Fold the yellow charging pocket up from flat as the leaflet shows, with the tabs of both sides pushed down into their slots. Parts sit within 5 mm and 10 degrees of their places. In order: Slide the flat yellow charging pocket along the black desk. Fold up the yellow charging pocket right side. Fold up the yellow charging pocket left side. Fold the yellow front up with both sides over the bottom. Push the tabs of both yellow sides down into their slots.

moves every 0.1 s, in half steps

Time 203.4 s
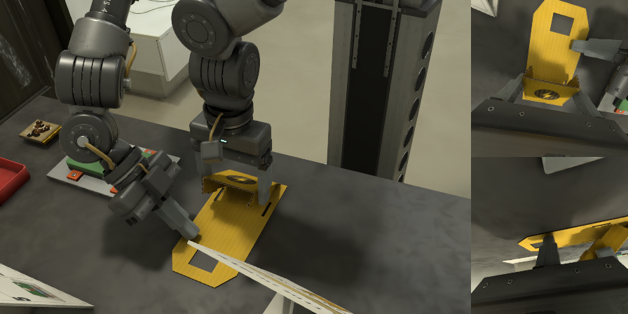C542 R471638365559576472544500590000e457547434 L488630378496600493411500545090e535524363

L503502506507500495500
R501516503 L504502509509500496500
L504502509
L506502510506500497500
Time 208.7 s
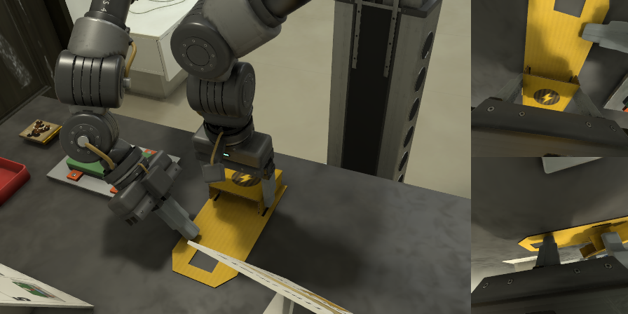C542 R471638365558576472544500590000e456547434 L489635382503600507411500545091e535529366

L497508494507500495500
L498508495507500495500
L498508495507500495500
L498508495506500497500
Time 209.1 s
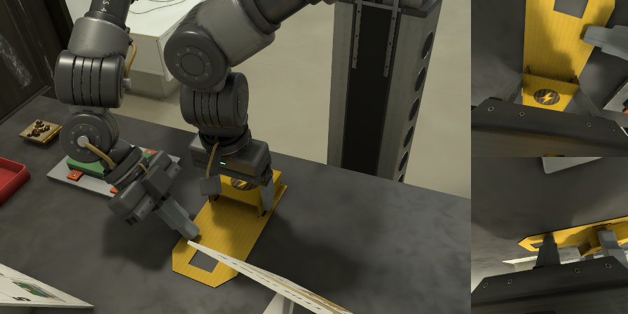C542 R471638365558576472544500590000e456547434 L489636381506599513411500545091e533531368

L499506497505500496500
L499506497504500497500
hold
hold
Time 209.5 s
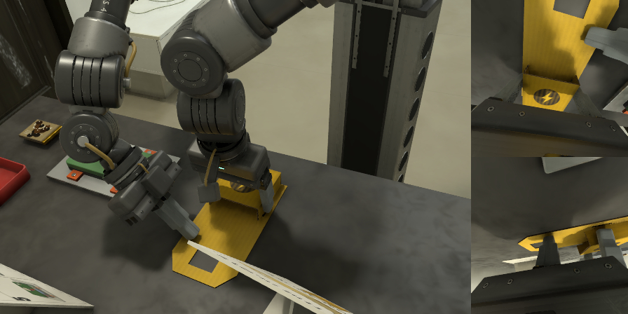C542 R471638365558576472544500590000e456547434 L489637381508598516411500545091e533531369

hold
L499504497501500498500
L499504497504500497500
L499506497505500496500
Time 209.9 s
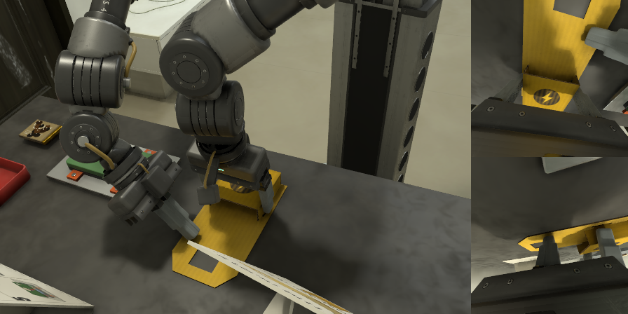C542 R471638365558576472544500590000e456547434 L489637381509598518411500545091e532532370

L499506497504500497500
L499506497504500497500
L499504497504500497500
L499504497504500497500
